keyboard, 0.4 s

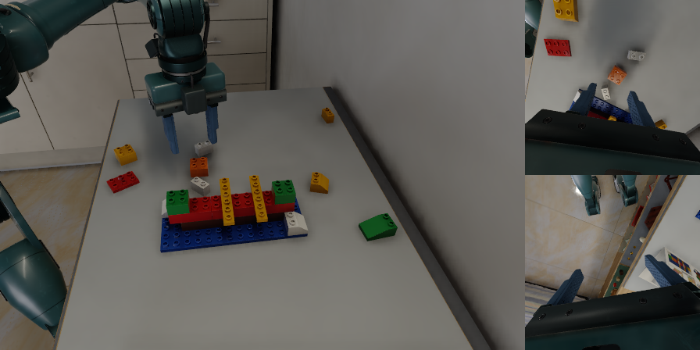R -390 178 102, 0 100 0, 73 0 68, 110. L -110 372 511, 0 100 0, 89 0 45, 56. Base. Camera 463, 1 66 75, 100 -2 0

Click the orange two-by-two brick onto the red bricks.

L> d1 f15 w9 e12
